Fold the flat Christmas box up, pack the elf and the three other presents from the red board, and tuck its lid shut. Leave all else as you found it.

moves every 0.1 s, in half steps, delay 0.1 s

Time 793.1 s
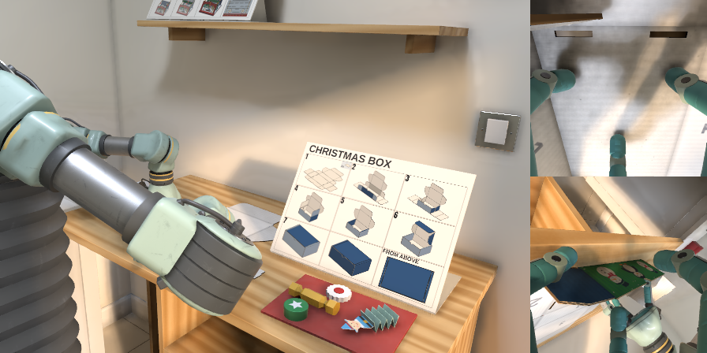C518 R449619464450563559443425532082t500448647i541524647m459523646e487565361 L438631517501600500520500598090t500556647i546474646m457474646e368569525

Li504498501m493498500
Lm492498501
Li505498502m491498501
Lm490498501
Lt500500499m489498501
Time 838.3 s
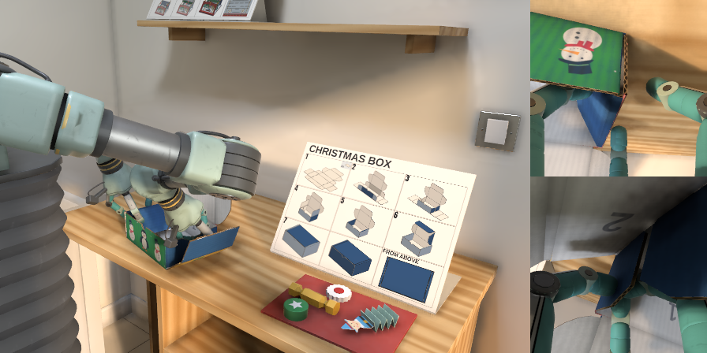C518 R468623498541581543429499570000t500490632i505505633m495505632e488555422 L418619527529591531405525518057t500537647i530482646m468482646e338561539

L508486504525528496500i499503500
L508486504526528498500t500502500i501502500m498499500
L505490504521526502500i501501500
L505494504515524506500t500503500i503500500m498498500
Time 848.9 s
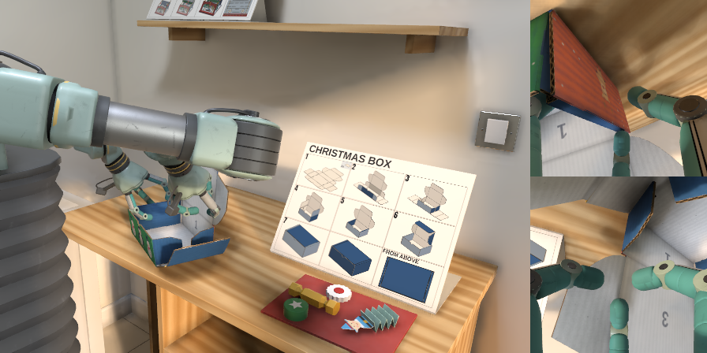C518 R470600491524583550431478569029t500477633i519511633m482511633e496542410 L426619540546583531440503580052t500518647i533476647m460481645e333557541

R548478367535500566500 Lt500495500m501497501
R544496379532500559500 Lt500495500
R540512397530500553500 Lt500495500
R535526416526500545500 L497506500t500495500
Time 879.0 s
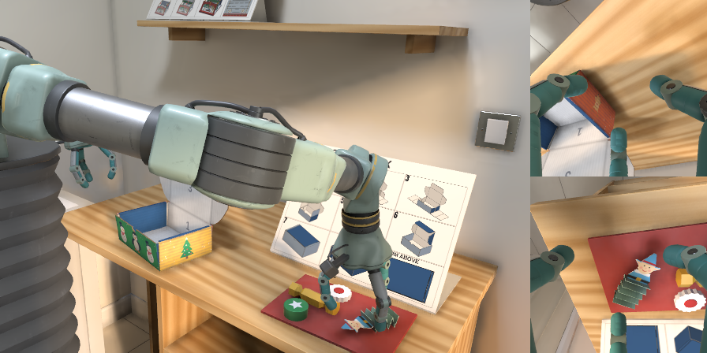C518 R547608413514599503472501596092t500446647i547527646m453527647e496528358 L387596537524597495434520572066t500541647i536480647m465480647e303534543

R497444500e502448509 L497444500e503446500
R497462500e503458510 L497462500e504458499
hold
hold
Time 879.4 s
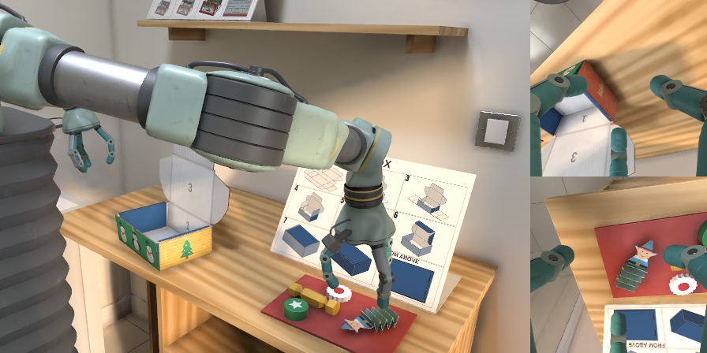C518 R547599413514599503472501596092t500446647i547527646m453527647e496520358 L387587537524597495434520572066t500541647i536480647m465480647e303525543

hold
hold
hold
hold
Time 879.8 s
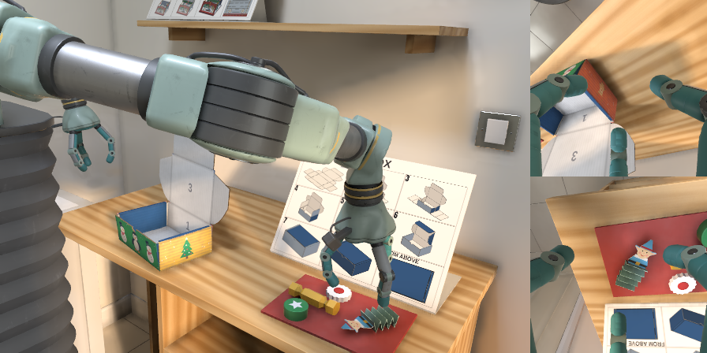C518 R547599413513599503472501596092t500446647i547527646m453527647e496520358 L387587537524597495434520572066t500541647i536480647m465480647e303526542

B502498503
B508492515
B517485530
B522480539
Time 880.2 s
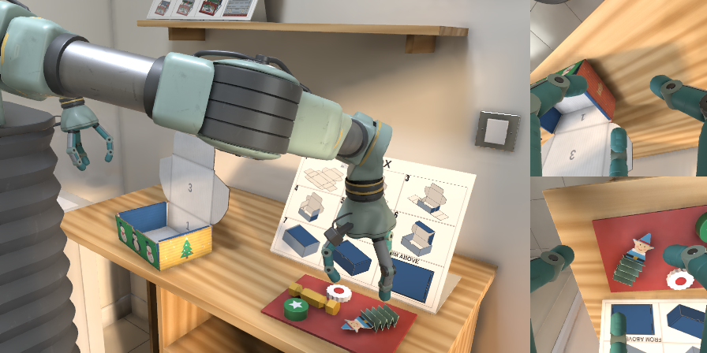C518 R549598418514599503470501595092t500446647i547527646m453527647e498520360 L386587538525597496432520570066t500541647i536480647m465480647e303526542

L510500500 B519482535
B511490519
hold
hold
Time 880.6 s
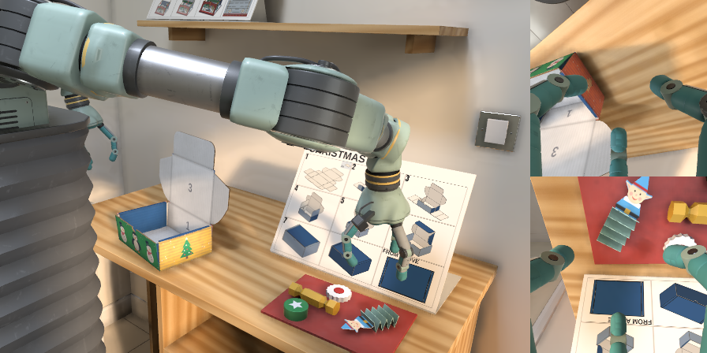C518 R560601435512599504462501593092t500446647i547527646m453527647e512520375 L389588542524597497426520565066t500541647i536480647m465480647e301526537

hold
hold
hold
hold
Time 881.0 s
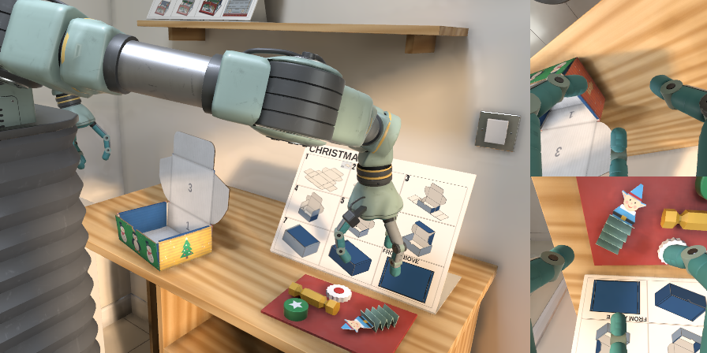C518 R556598433514599504462501593092t500446647i547527646m453527647e512519374 L384587540525597498427520565066t500541647i536480647m465480647e300526537

hold
hold
hold
hold
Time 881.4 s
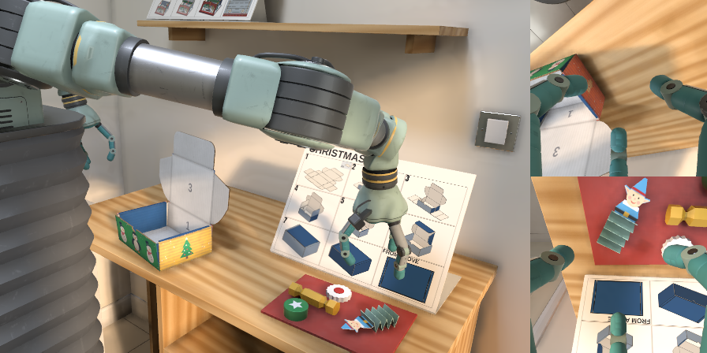C518 R558599434513599504462501593092t500446647i547527646m453527647e512520374 L386587541524597498426520565066t500541647i536480647m465480647e301526537

hold
hold
R502532503499498505500
R503566505494494510500
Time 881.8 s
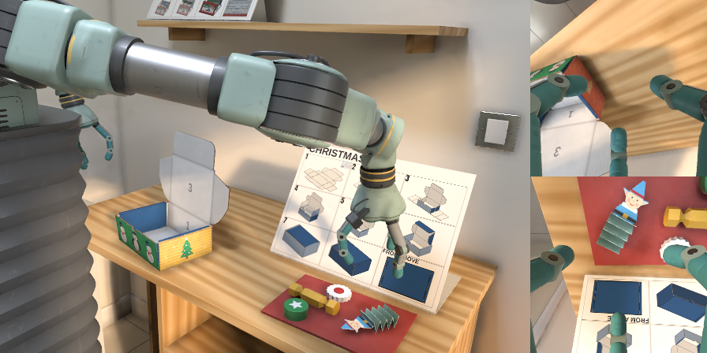C518 R557599434513599504462501593092t500446647i547527646m453527647e512520375 L386587541525597498427520565066t500541647i536480647m465480647e301526537

R501594506495492515500
R503592505495492515500
R499564503496494509500
R498530501
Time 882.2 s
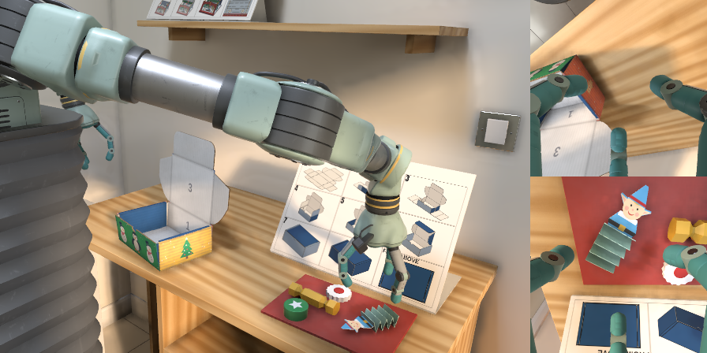C518 R558615435504600501458500591092t500446647i547527646m453527647e512529385 L386587541525597498426520565066t500541647i536480647m465480647e301526537

hold
hold
hold
hold
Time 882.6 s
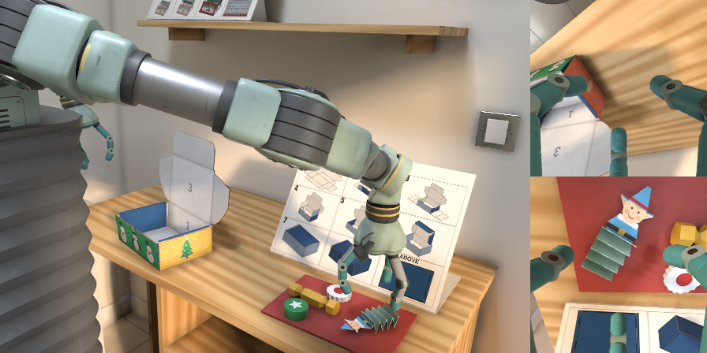C518 R558616435504600501458501591092t500446647i547527646m453527647e512529386 L386587541525597498427520565066t500541647i536480647m465480647e301526537

hold
hold
R500496500
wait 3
R500516500499502503500t500501500i498499500m502499500
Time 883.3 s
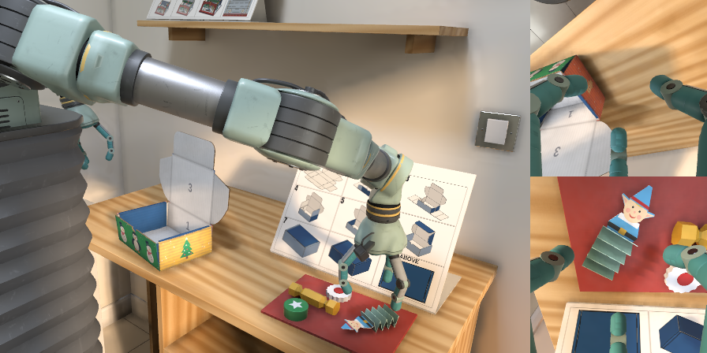C518 R558616435504600501458501591092t500446647i547527646m453527647e512530386 L386587541525597498427520565066t500541647i536480647m465480647e301526537

R504538502i499500500m501500500
R502556503499502505500t500504500i494497500m505497500
R501558502499502505500t500502500i499499500m501499500
R497548499t500504500i495497500m505497500
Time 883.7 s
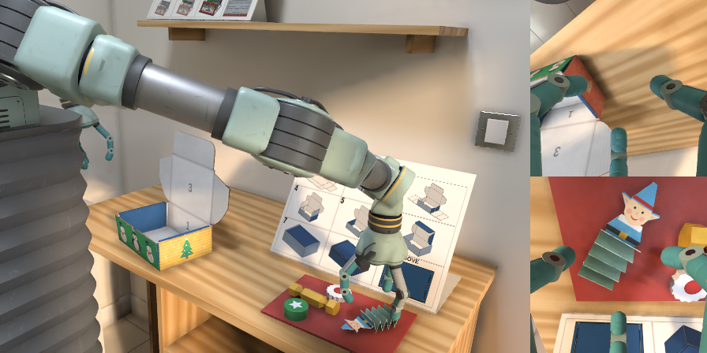C518 R559623435501600500458500591086t500449647i544525646m456525647e511533390 L386587541525597498426520565066t500541647i536480647m465480647e301526537

R498538497t500504500
R497520495t500505500i496498500m504498500
R499508494t500505500i496498500m504498500
Rt500502500
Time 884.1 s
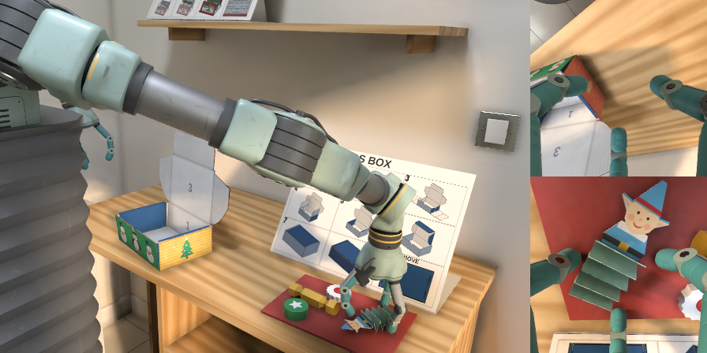C518 R559630435500600500459500591077t500454647i540523646m460523647e509538396 L386587541525597498427520565066t500541647i536480647m465480647e301526537

Rt500506499i492495499m508495499
Rt500502500i498499500m502499500
Rt500506499i494497499m506497499
Rt500504500i496498500m504498500
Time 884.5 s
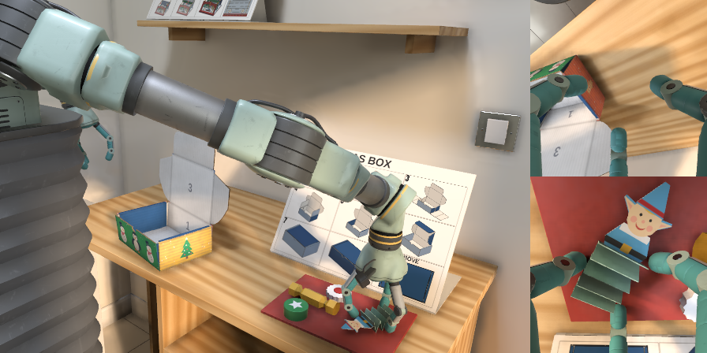C518 R559630435500600500459500591066t500458646i535520646m465520646e509539396 L386587541525597498426520565066t500541647i536480647m465480647e301526537

Rt500504500
Rt500504501i497498501m503498501
Rt500504501i497498501m503498501
Rt500499500i501500500m504498500
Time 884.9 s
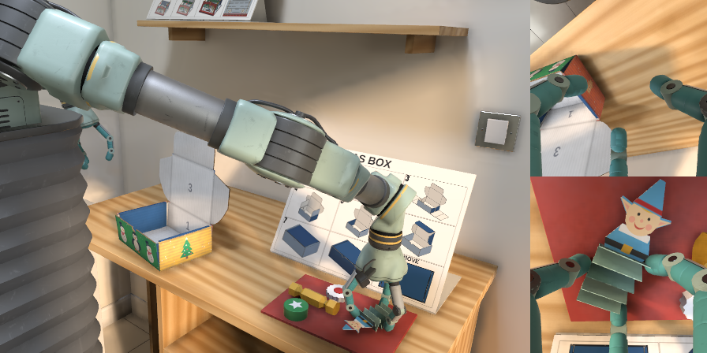C518 R559630435500600500459500591055t500464647i531518647m470517647e509539396 L386587541525597498427520565066t500541647i536480647m465480647e301526537

Rm505497500
R497484499m505497500
R497468499m504497500
R497438499m505497500
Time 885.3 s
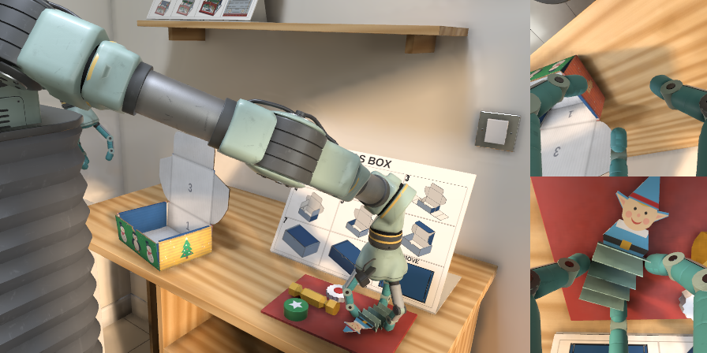C518 R559629435500600500459500591053t500462646i532518646m475515647e509539396 L386587541525597498427520565066t500541647i536480647m465480647e301526537

R496418498m505497500
R496430498m505497500
R496458498m505497500
Rm505497500
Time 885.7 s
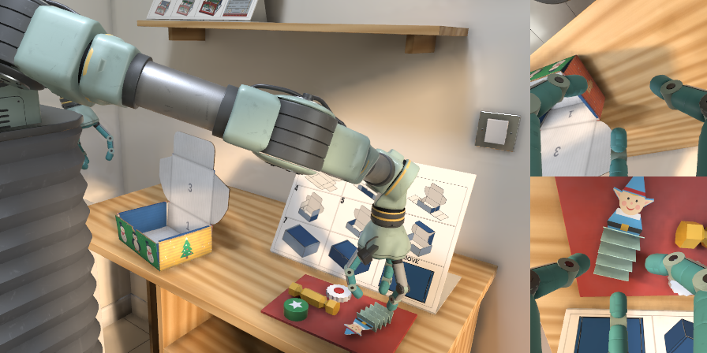C518 R559617435501600500459500591049t500462646i532518646m481511647e511531389 L386587541525597498427520565066t500541647i536480647m465480647e301526537

Rm505497500
Rm505497499
Rm505497499
Rm505498500
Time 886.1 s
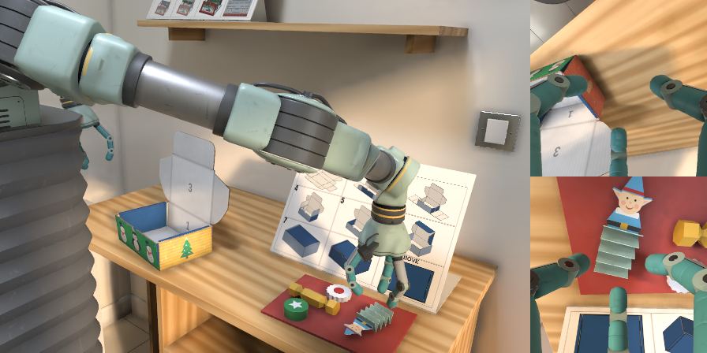C518 R559617435500600500459500591045t500462646i532518646m486508647e511531389 L386587541525597498426520565066t500541647i536480647m465480647e301526537

Rm504498500
Rm504498500
Rm504497500
Rm504498500
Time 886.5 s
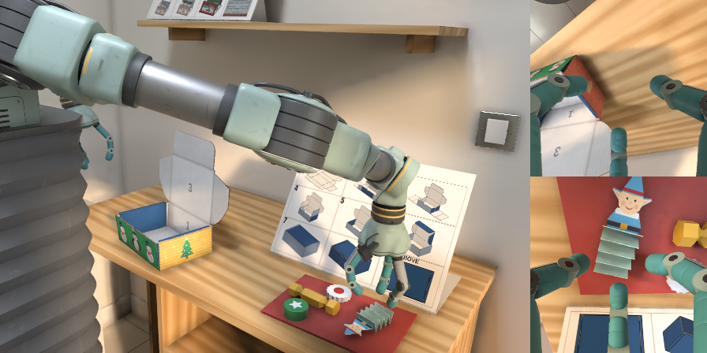C518 R559617435500600500459500591041t500462646i532518646m492505647e511531389 L386587541525597498427520565066t500541647i536480647m465480647e301526537

Rm504497500
Rt500502500i498499500m502499499
Rt500501500i499500500m501500500
Rt500505500i496498500m502499500
Ri496498500
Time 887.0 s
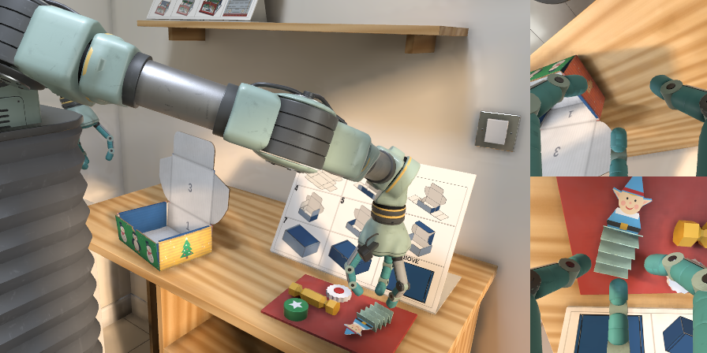C518 R559617435500600500459500591037t500463646i531518646m495503646e511531389 L386587541525597498426520565066t500541647i536480647m465480647e301526537

Rt500505500
Rt500505500i496498500
Rt500505500i496498500
Rt500505500i496498500
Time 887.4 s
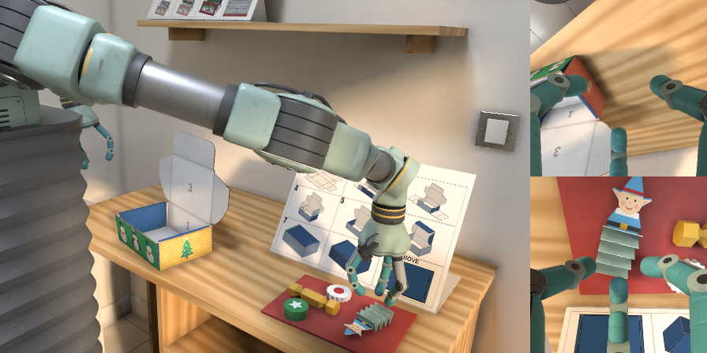C518 R559617435500600500459500591028t500469646i527516646m497502647e511531389 L386587541525597498427520565066t500541647i536480647m465480647e301526537

Rt500505500i496498500
Rt500505500i496498500
Rt500505500i496498500
Rt500505500i496498500
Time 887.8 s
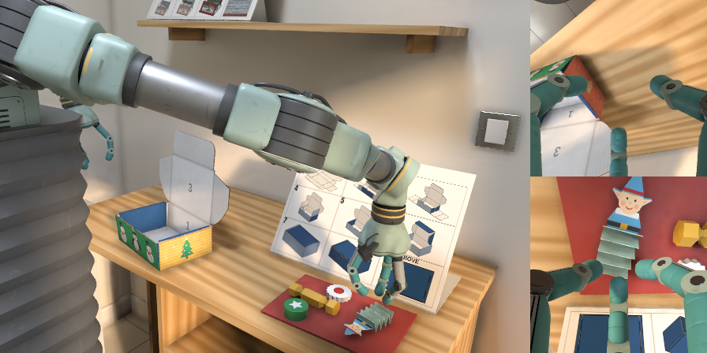C518 R559617435500600500459500591020t500475646i522513646m497502647e511531389 L386587541525597498427520565066t500541647i536480647m465480647e301526537

Rt500505500i496498500
Rt500505500i496498500
Rt500505500i496497500
Rt500505500i496497500
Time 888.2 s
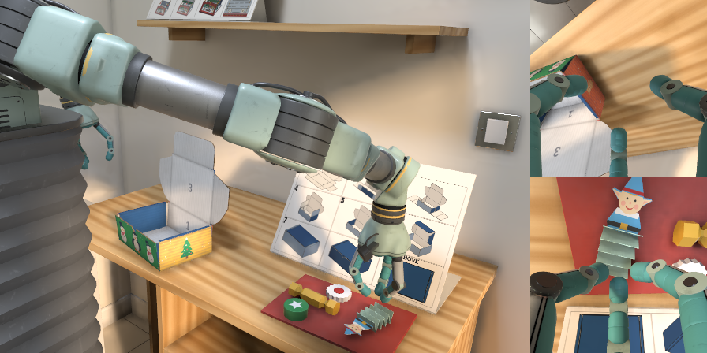C518 R559617435500600500459500591013t500482646i518511646m497502647e511531389 L386587541525597498427520565066t500541647i536480647m465480647e301526537

Rt500505500i496497500
Rt500505500i496498500
Rt500505500i496498500
Rt500505500i496498500
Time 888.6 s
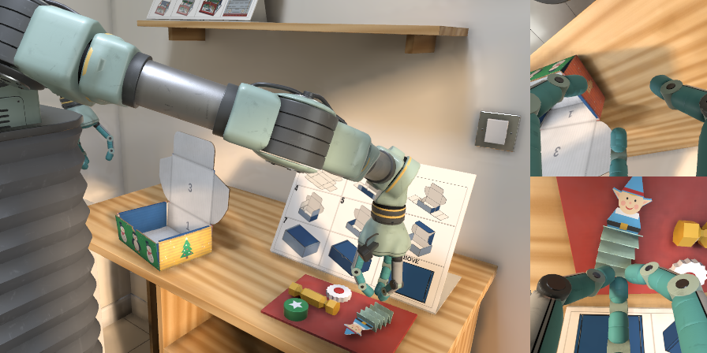C518 R559617435500600500459500591004t500488647i512507647m497502647e511531389 L386587541525597498427520565066t500541647i536480647m465480647e301526537

R495498499t500505500i496497500
R486508497t500506500i496497500
R477518493t500505499i495497499
R471526490i494497499e499506494
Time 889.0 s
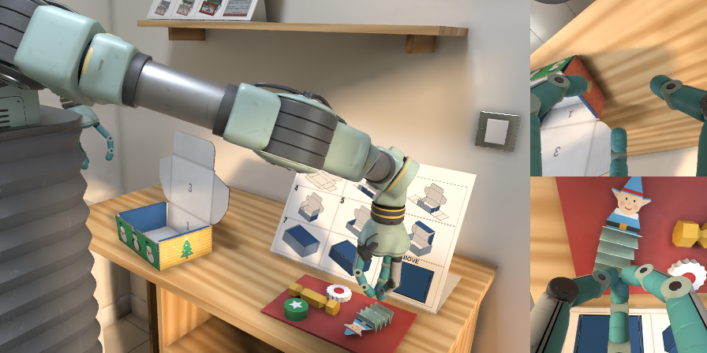C518 R559618435500600500459500591001t500492648i510505647m496504647e511531389 L386587541525597498427520565066t500541647i536480647m465480647e301526537

R470530492t500505498i496498498m504496498
R477538493t500508496i492496495m508494495
R488546496t500510495i490495494m510493493
R495542499m510492493
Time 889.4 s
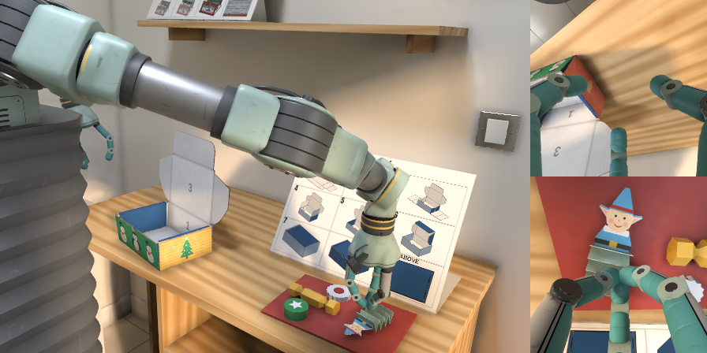C518 R554624433500600500459500591000t500494647i508504647m496505648e511533387 L386587541525597498427520565066t500541647i536480647m465480647e301525537

R496544500t500507496i491495495m508492494
R497544499t500495500i502501499m497499498
R498544497t500500501i496498500m501497499
Rt500502501i498499501
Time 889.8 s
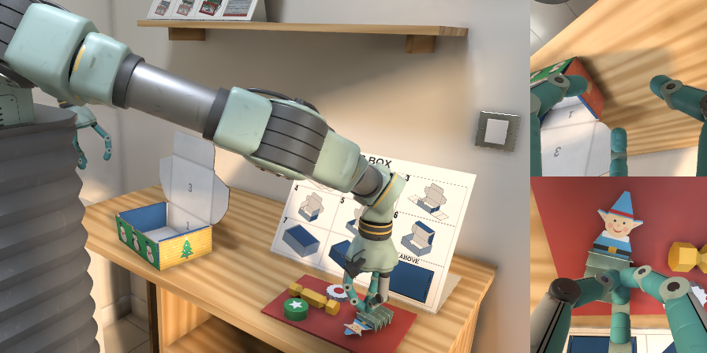C518 R554624433502600500460500591000t500494645i508505645m495506647e510535389 L384587541525597498427521565066t500541647i536480647m465480647e301526537

Rt500501502i499499502
Rt500501501i497498501
hold
hold
R496520498m501496499
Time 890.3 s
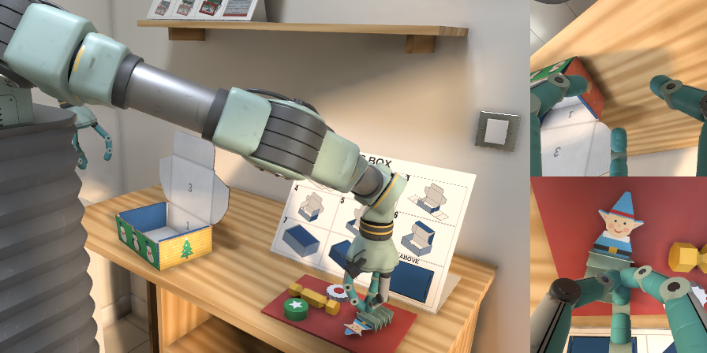C518 R554624433501600500459500591000t500495646i508505646m495506647e510535389 L385587541525597498427520565066t500541647i536480647m465480647e302526538

R496500500
R496482500i496497500
R496470500t500500499i500500499
R495468499t500490501i508505501m492502501
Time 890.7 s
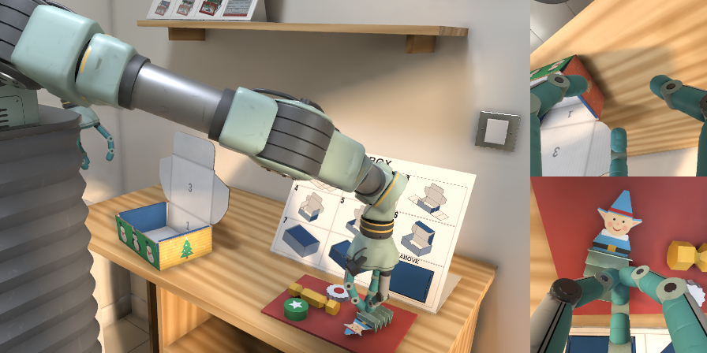C518 R554624434500600499459501591000t500493648i508504648m494505648e511534388 L386587541524597498426520565066t500541647i536480647m465480647e302526538

Rt500476501i524515501m474513501
Rt500461500i534520500m464520499
Rt500470499i528517499m469517498
Rt500480498i517510498
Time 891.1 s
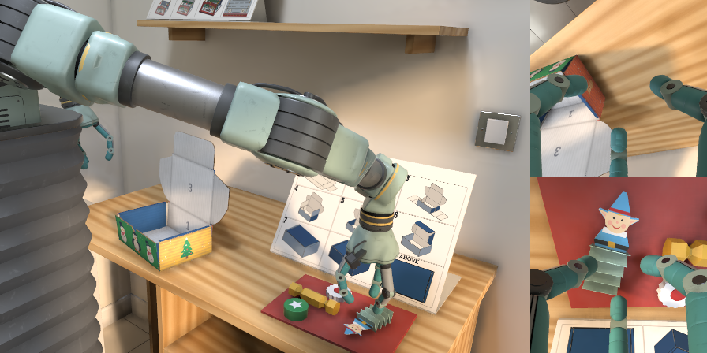C518 R554620433500600500459500591060t500462649i533519648m468519649e511531385 L385587541525597498427520565066t500541647i536480647m465480647e301525537

hold
hold
hold
hold
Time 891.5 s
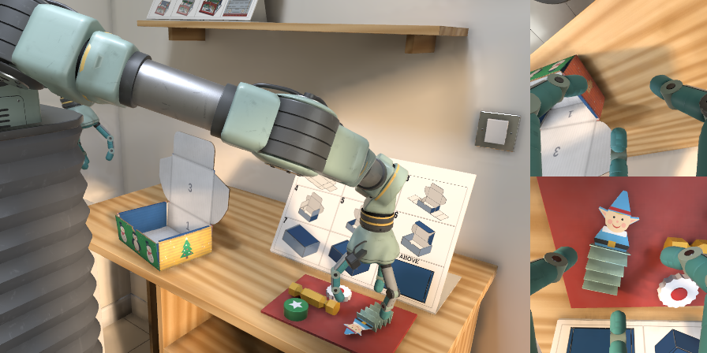C518 R554620434500600500459500591087t500449647i544526647m455525647e511531385 L386587541525597498426520565066t500541647i536480647m465480647e301525537

hold
hold
R497504499500486500500
R497510499500472500500
